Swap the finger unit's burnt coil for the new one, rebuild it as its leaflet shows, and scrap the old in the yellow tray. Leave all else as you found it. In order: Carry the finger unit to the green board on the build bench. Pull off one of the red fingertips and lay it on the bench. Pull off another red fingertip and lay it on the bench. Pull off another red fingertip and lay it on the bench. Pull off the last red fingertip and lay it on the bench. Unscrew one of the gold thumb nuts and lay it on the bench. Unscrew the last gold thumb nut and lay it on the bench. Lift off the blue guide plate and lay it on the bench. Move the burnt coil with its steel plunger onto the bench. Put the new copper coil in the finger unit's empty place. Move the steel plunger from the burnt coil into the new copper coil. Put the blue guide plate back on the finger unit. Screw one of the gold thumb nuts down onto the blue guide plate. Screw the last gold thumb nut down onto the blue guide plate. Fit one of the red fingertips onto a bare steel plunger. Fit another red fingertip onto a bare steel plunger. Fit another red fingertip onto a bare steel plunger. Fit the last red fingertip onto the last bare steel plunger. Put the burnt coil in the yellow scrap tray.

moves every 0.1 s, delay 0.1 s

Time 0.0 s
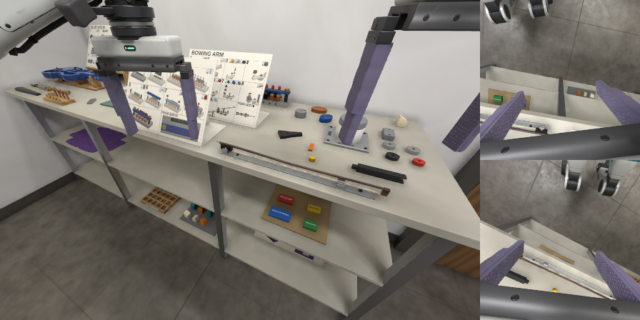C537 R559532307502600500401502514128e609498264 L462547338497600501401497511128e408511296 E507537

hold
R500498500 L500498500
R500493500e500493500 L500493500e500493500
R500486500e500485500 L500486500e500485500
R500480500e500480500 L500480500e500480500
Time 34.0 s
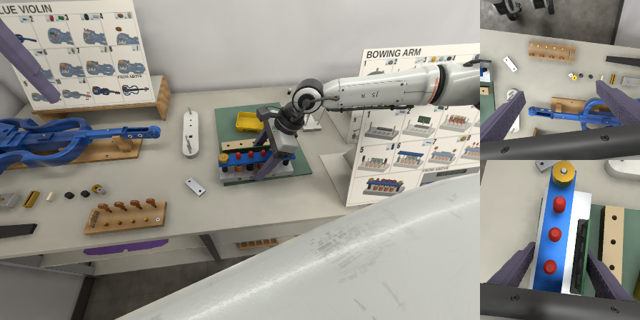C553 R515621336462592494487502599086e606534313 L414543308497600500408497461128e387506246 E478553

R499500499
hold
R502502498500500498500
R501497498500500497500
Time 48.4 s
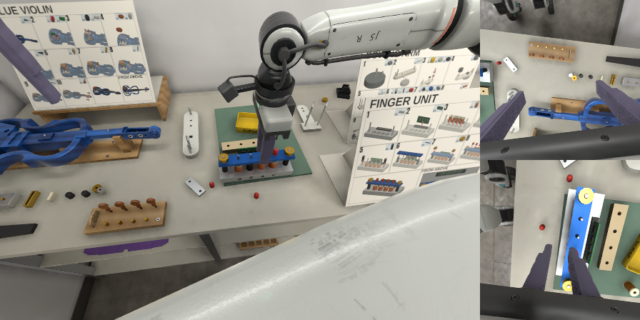C553 R519593327501600498488502599030e591516320 L414543308497600500408497461128e387506246 E478553

R504509516
R501508507
hold
hold
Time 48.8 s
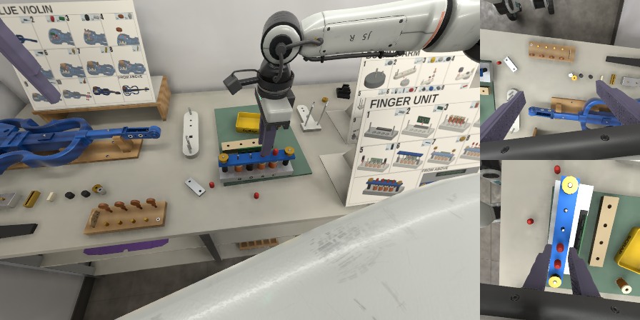C553 R520596333501600498488502599030e592517320 L414543308497600500408497461128e387506246 E478553

R500500499
R500501499
R500507500
R501514500
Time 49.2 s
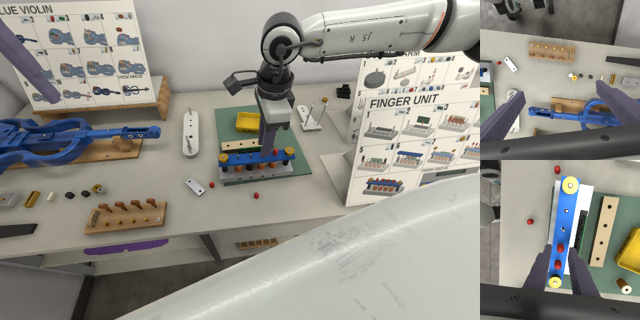C553 R520596333501600498488502599030e592517320 L414543308497600500408497461128e387506246 E478553

R501515500
R500512500
R500506500
hold
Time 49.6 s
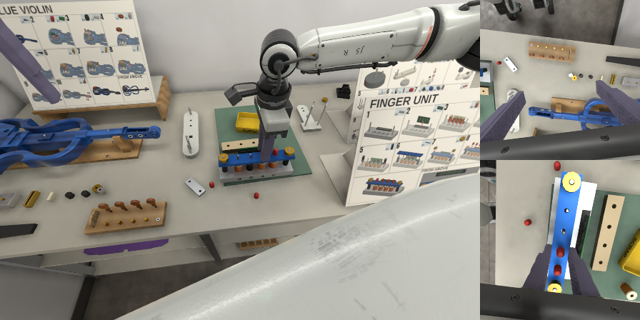C553 R521602333501600498488502599030e591520321 L414543308497600500408497461128e387506246 E478553

hold
R500500500500500500480
hold
hold
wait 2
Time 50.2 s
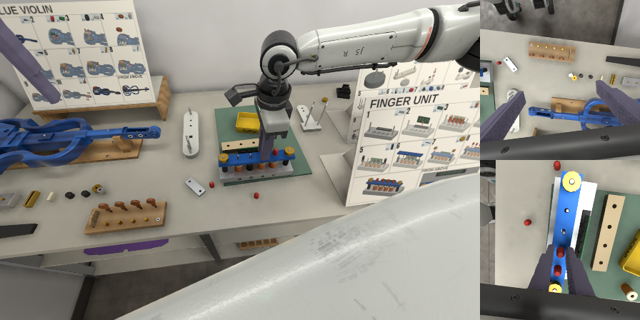C553 R521602333501600498488502599014e592520321 L414543308497600500408497461128e387506246 E478553

R500500500500500500494
R500499500
R500496500500500500504
R500493500
R500491500
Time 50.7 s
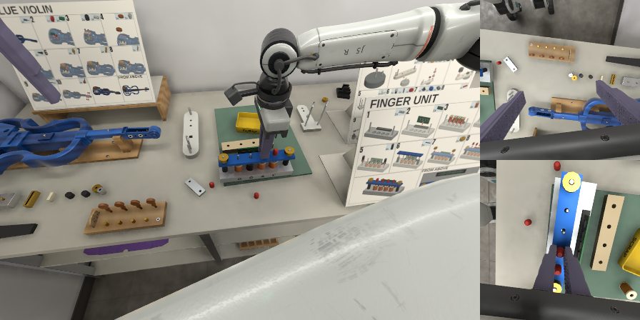C553 R521601333501600498488502599014e592520321 L414543308497600500408497461128e387506246 E478553

R500491500
R500488500
R500486500
R500491500
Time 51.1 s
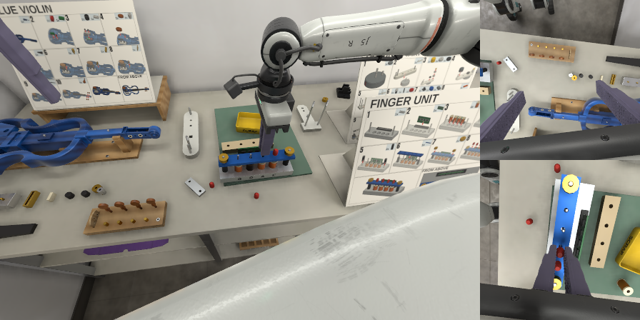C553 R521597333501600498488502599014e592518320 L414543308497600500408497461128e387506246 E478553

R500498500500500500500
hold
hold
R501498493
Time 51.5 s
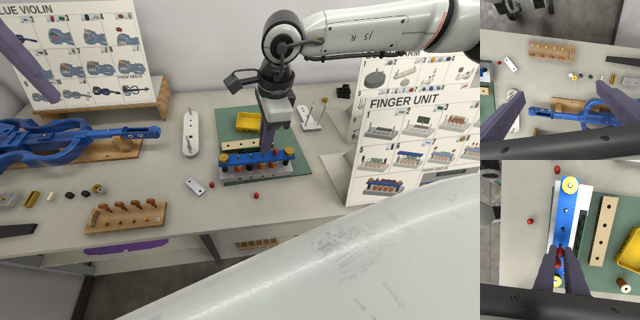C553 R521595333501600498488502599014e592518320 L414543308497600500408497461128e387506246 E478553

R503497485
R506504474e509497495
R507514465
R506527465
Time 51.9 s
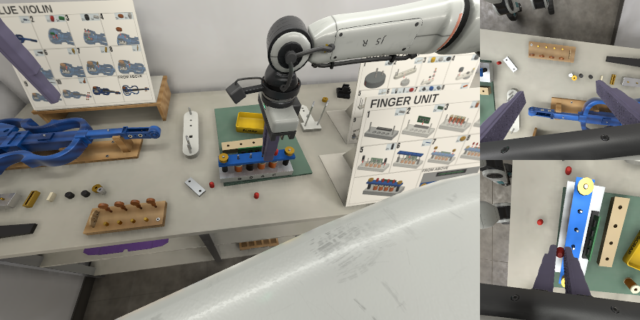C553 R522596325501600499488501599014e594517319 L414543308497600500408497461128e387506246 E478553

R506537471
R504543480
R502545488
R501539493
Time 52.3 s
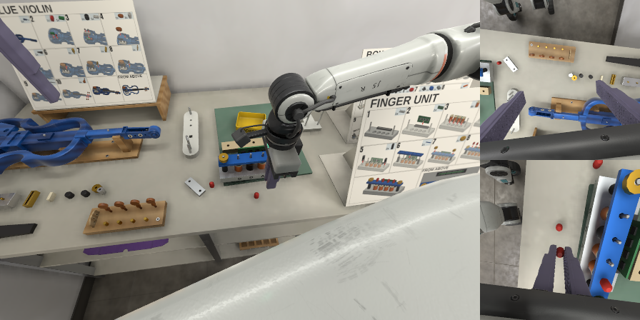C553 R525613314501600498488502599014e595523319 L414543308497600500408497461128e387506246 E478553

R500530498e496512503
R500519500e498506502
R500510501500500500516e499504501
Re499500501
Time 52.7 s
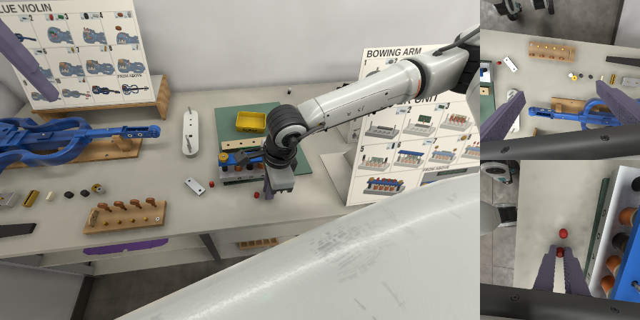C553 R525624312501600498488502599014e593529321 L414543308497600500408497461128e387506246 E478553

R500502500
R500501500
hold
hold
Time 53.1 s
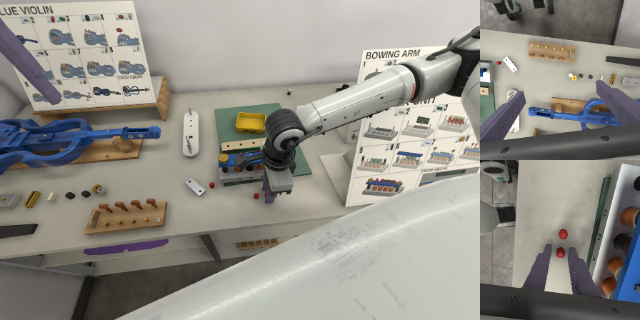C553 R525626312501600498488502599030e592530321 L414544308497600500408497461128e386507246 E478553

hold
hold
R500493500
R500484500
R500471501
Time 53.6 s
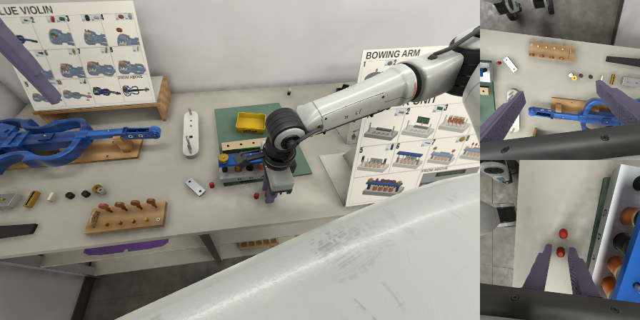C553 R525625312501600498488502599030e593529321 L414543308497600500408497461128e386507246 E478553

R500460503
R502456507500500500500
R503457512
R504461521e507483493
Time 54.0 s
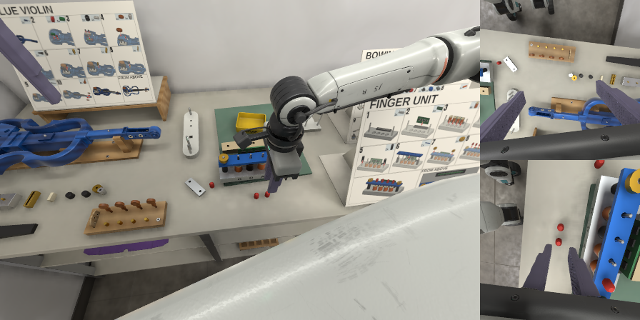C553 R525609314501600499488501599030e597523319 L414543308497600500408497461128e387507246 E478553

R506466529e507485493
R507478536
R508491538
R507503528
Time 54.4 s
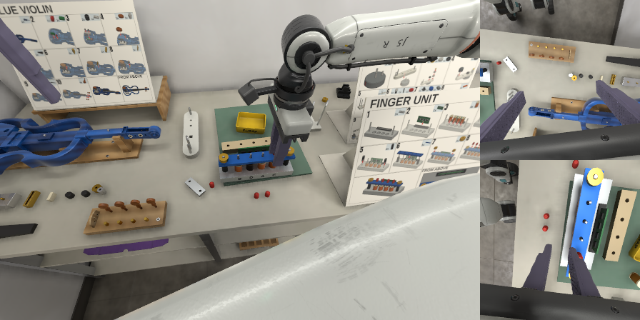C553 R527594326501600498488502599030e600517316 L414543308497600500408497461128e387506246 E478553

R504509515
R501507506
R500503502
hold
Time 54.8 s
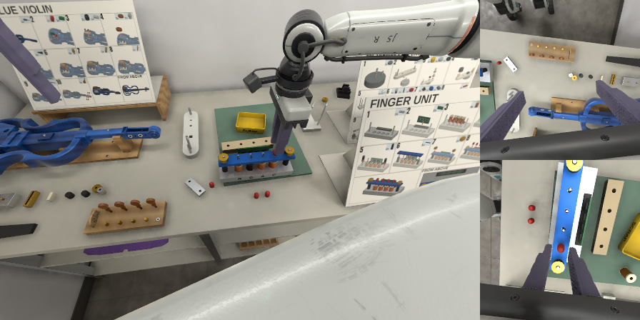C553 R529596334501600498488502599030e600518316 L414543308497600500408497461128e387506246 E478553

hold
R501508500
R501515501
R500515501
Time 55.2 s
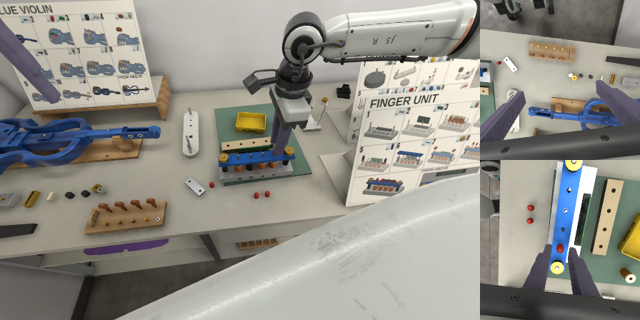C553 R530597335501600498488502599030e600519316 L414543308497600500408497461128e387506246 E478553

R500510500
R500505500
R500502500
hold
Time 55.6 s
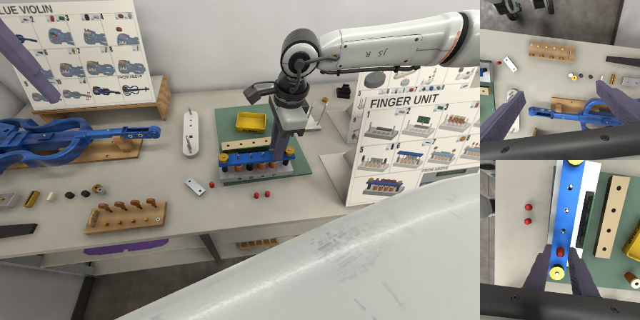C553 R530602335501600498488502599030e600521317 L414543308497600500408497461128e387506246 E478553

R500500500500500500480
hold
hold
hold
hold
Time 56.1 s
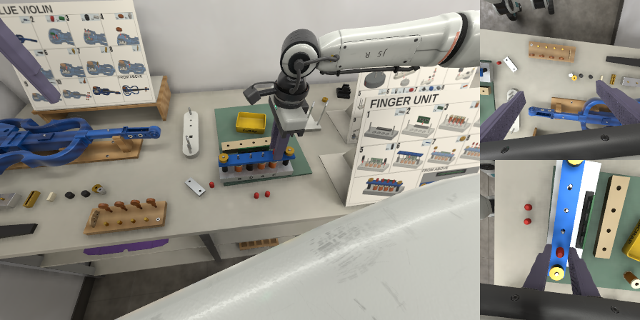C553 R530602335501600498488502599023e599521317 L414543308497600500408497461128e387506246 E478553

hold
R500499500500500500494
R500496500
R500492500500500500504
R500491500
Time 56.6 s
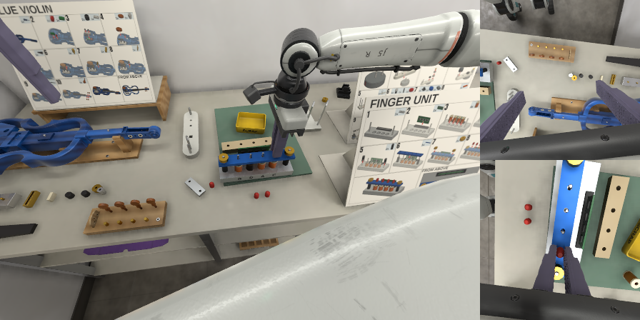C553 R530602335501600498488502599014e600521317 L414543308497600500408497461128e387506246 E478553

R500491500
R500488500
R500486500
R500492499
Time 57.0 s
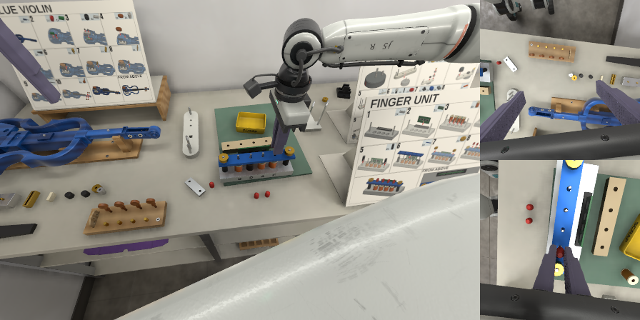C553 R530598335501600498488502599014e600519316 L414543308497600500408497461128e387506246 E478553

R500498500
hold
hold
hold
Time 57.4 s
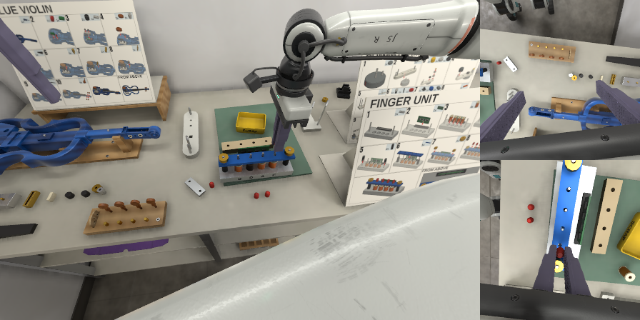C553 R530595335501600498488502599014e600519316 L414543308497600500408497461128e387506246 E478553

hold
R501498493
R502498485
R504506474e507499495
R505517465
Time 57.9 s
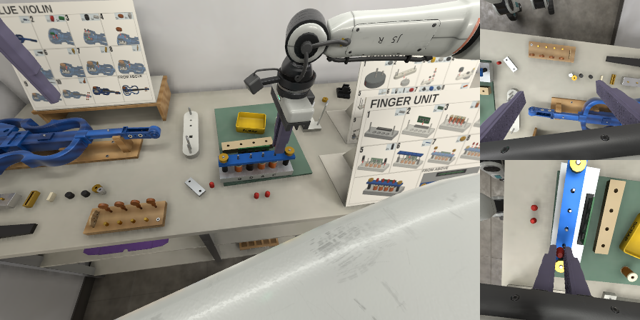C553 R530595332501600499488502599014e601519315 L414543308497600500408497461128e387506246 E478553

R505528465
R504536470
R503543479
R502544487
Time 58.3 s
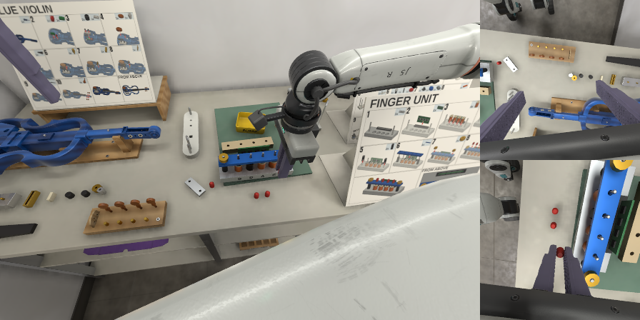C553 R532606317501600499488502599014e604522314 L414543308497600500408497461128e387506246 E478553

R502537493e495513504
R501528498e498508503
R500518500
R500511500500500501516
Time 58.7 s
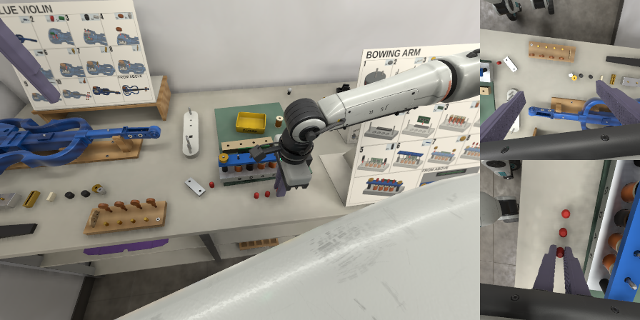C553 R533623314501600498488502599014e602529316 L414543308497600500408497461128e387506246 E478553

hold
R500501500
hold
hold
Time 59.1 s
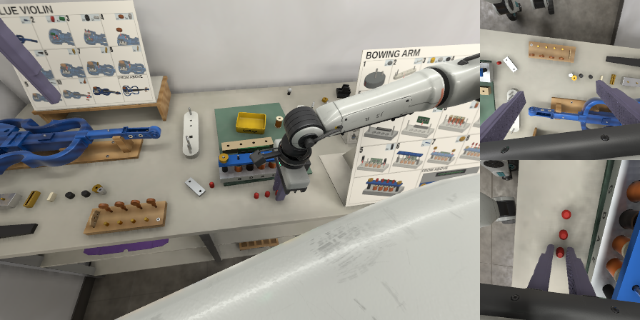C553 R533626314500600498488502599030e602530316 L414543308497600500408497461128e387506246 E478553

hold
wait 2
R500491500
R500481500500500500511
R501468501500503499500
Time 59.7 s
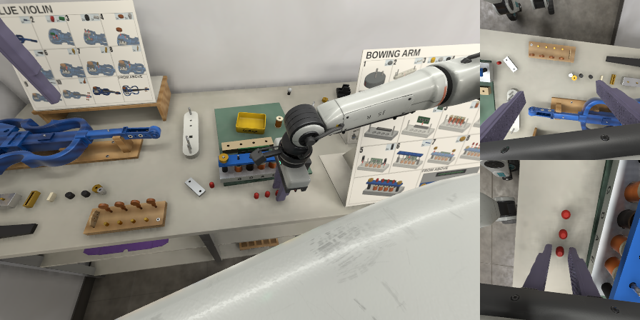C553 R533623314500600498488502599030e602529316 L414543308497600500408497461128e387506246 E478553

R501457503500509499500
R502452507500518500500e508481492
R504453511500527500500e509481491
R507460519500537500500e509486491
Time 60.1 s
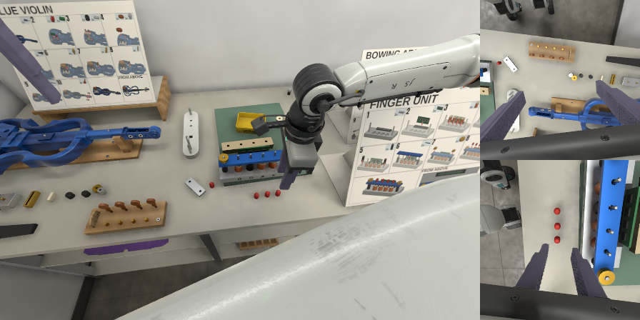C553 R533604316500600499508501600041e605523313 L414543308497600500408497461128e387507246 E478553

R509469527499543500500e506491493
R510484532499546500500e504496496
R510498532500547499500e500500500
R509508528500546499500e500502501
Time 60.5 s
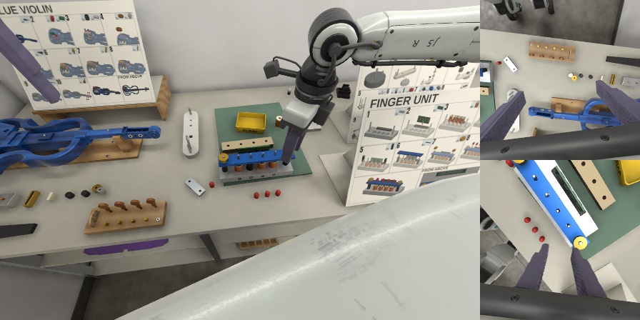C553 R536593327499600498568502574041e609519310 L414543308497600500408497461128e387506246 E478553

R507512522500542500500e498504502
R505512513501530500500e499503501
R502508506501517500500
R500504502501508500500
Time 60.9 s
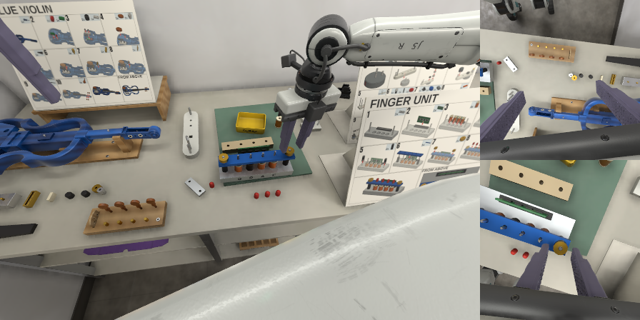C553 R537598335498600499596502528041e608520310 L414543308497600500408497461128e387506246 E478553

hold
hold
hold
R500506500500500500496
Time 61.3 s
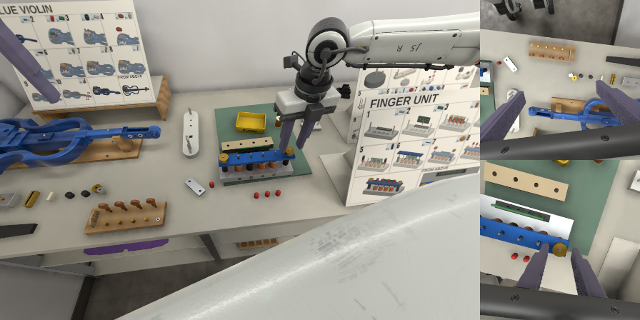C553 R537599336498600499597502524041e608520311 L414543308497600500408497461128e387506246 E478553

R500512500
R500512500
R500508500500500500506
R500505500
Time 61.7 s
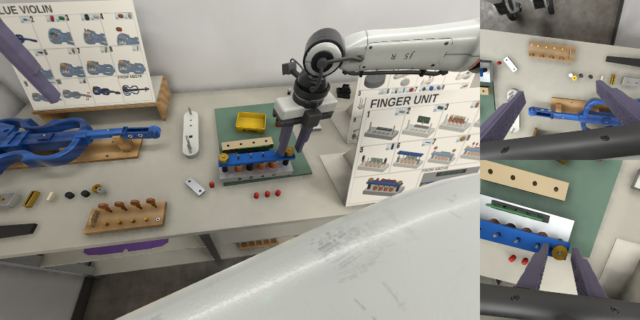C553 R537603336498600499597502524037e608521311 L414543308497600500408497461128e387506246 E478553

hold
hold
R500499500500500500485
hold
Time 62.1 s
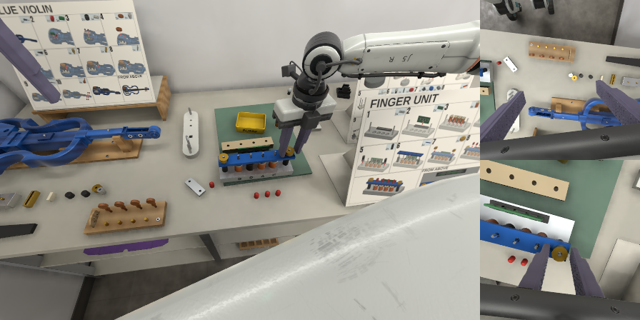C553 R537604336498600499597502524028e608522311 L414543308497600500408497461128e387506246 E478553

hold
hold
R500499500500496500492
R500500500500477500500
R500499500500456500500
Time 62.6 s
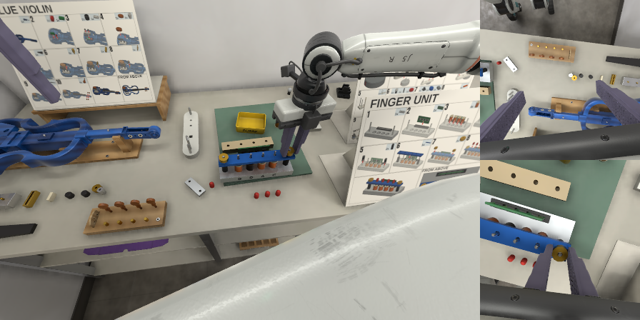C553 R537604335498600499595502531026e608522311 L414543308497600500408497461128e387506246 E478553

R500499500500447500500e500500500
R500499500500446500500
R500499500500446500500
R500499500500445500500e500499500
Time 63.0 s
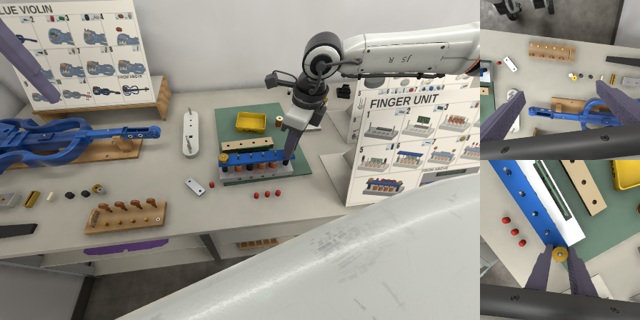C553 R539604335500600498545502589026e608522311 L414543308497600500408497461128e387506246 E478553

R500499500500445500500
R500499500500446500500
R500499500500446500500
R500499500500445500500e499497500
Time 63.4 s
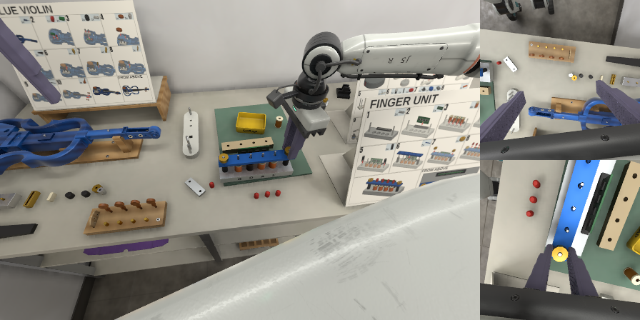C553 R540604336501600498465502594026e608523311 L414543308497600500408497461128e387506246 E478553

R500499500500445500500
R500499500500446500500
R500499500500446500500
R500499500500446500500
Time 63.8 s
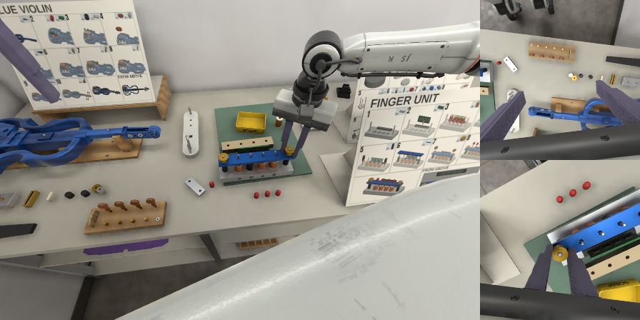C553 R540603338502600500407502538026e608522311 L414543308497600500408497461128e387506246 E478553

R500499500500445500500e500498500
R500499499500445500500
R500499499500446500500
R500499499500450500500
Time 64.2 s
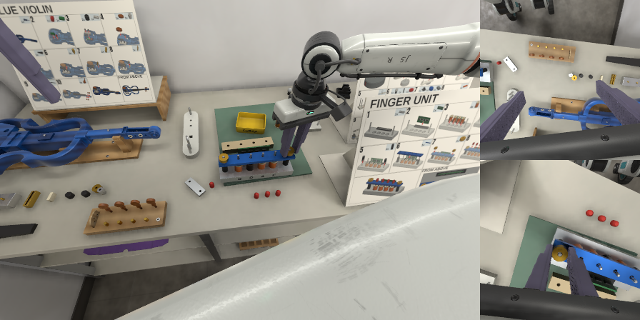C553 R539604339502600501410502457026e608523311 L414543308497600500408497461128e387506246 E478553

R500499500500468500500
hold
hold
hold
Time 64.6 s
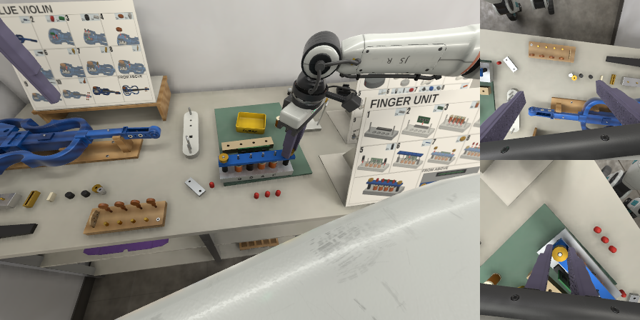C553 R538603339501600502432502426026e608524311 L414543308497600500408497461128e387506246 E478553

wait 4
R500498499500500500515
R500498499500500500509
hold
hold
hold
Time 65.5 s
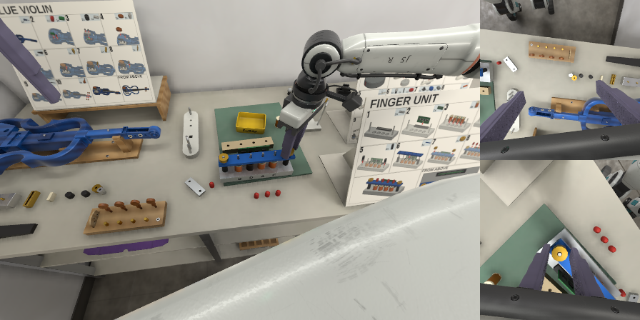C553 R538603339501600502432502426035e608524312 L414543308497600500408497461128e387506246 E478553

hold
R500501500500512500500e500498500
R500501500500534500500
R500500501500549500500
R501500501500554500500e501498499
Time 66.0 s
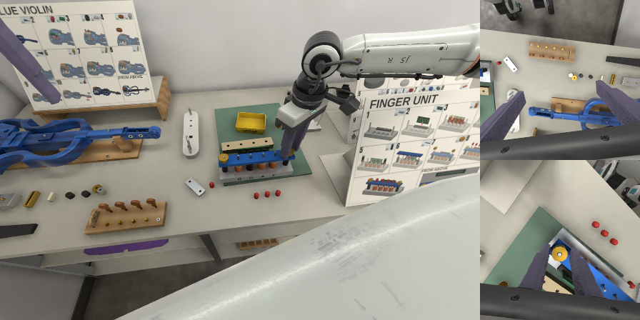C553 R539603339501600502417502445035e608524311 L414543308497600500408497461128e387507246 E478553

R500500500500555500500
R500500499500555500500
R500500500500555500500e502499499
R500500500500555500500
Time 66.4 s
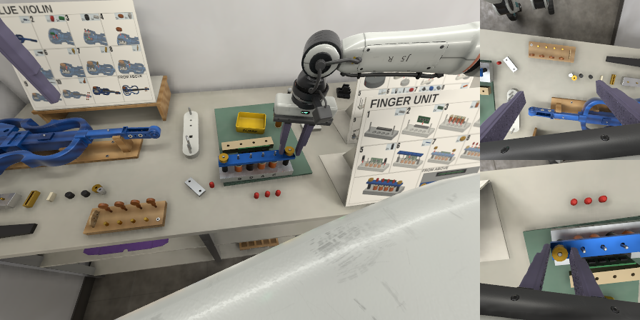C553 R540603338502600500403502524035e608523311 L414543308497600500408497461128e387506246 E478553

R500500500500554500500
R500500500500554500500e502499499
R500500500500555500500
R500500500500555500500e501496499
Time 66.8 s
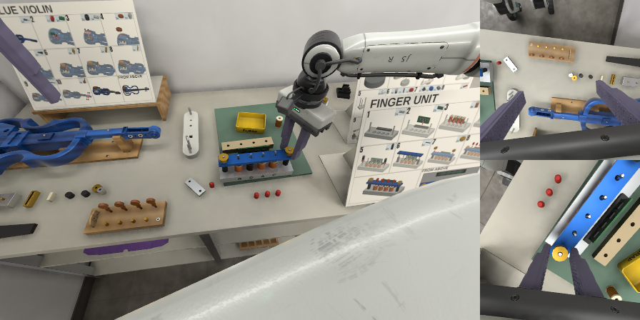C553 R540603337502600499452502588035e608523311 L414543308497600500408497461128e387506246 E478553

R500500500500554500500
R500500500501554500500
R500500500501555500500
R500500499500555500500e500498500
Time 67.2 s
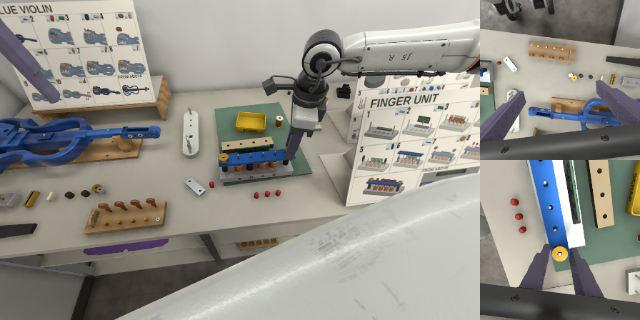C553 R539603336500600498532502595035e608522311 L414543308497600500408497461128e387506246 E478553

R500500500500555500500
R500500500500555500500
R500500500500554500500
R500500500500554500500e499497500
